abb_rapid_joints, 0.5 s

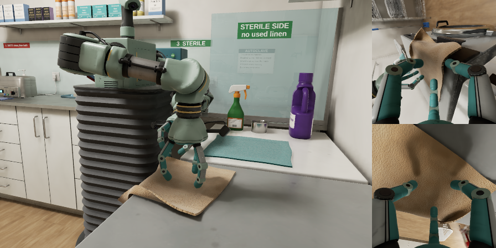R joints 89 68 -100 82 -117 95 -95, 479 -515 883, 0 0 -100, -17 -98 0, 76, tips 0 -46 146, 40 23 147, -39 23 146. L joints 60 -10 -87 87 58 -49 53, 373 -354 885, 9 -82 -56, -45 47 -76, 51, tips 0 34 146, 29 -16 147, -29 -17 146. Torso joints 358. Camera 655 -1090 1142, -29 93 -21, 95 30 2
T_ROB_R: MoveAbsJ [89.5,68.3,-100.5,81.8,-117.4,94.8,-95.2], vmax, fine, tool0;
T_ROB_R: g_MoveTo 75.6;
T_ROB_R: Set_thumb [0.0,-46.1,146.4];
T_ROB_R: Set_index [39.7,23.0,146.6];
T_ROB_R: Set_middle [-39.4,22.7,146.4];
T_ROB_L: MoveAbsJ [59.8,-10.2,-87.0,87.5,58.4,-48.7,52.7], vmax, fine, tool0;
T_ROB_L: g_MoveTo 51.2;
T_ROB_L: Set_thumb [0.0,34.2,146.5];
T_ROB_L: Set_index [28.9,-16.3,146.5];
T_ROB_L: Set_middle [-28.8,-16.9,146.4];
Set_torso [358.0];

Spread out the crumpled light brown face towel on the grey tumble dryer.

T_ROB_R: MoveAbsJ [87.0,67.9,-100.1,81.0,-116.6,91.9,-94.3], vmax, fine, tool0;
T_ROB_R: g_MoveTo 76.2;
T_ROB_R: Set_thumb [0.0,-45.7,146.4];
T_ROB_R: Set_index [39.7,23.2,146.6];
T_ROB_R: Set_middle [-39.8,22.8,146.5];
T_ROB_L: MoveAbsJ [61.7,-3.7,-91.1,98.8,54.6,-50.8,46.9], vmax, fine, tool0;
T_ROB_L: g_MoveTo 50.7;
T_ROB_L: Set_thumb [0.0,33.2,146.6];
T_ROB_L: Set_index [29.2,-16.4,146.5];
T_ROB_L: Set_middle [-29.2,-16.4,146.1];
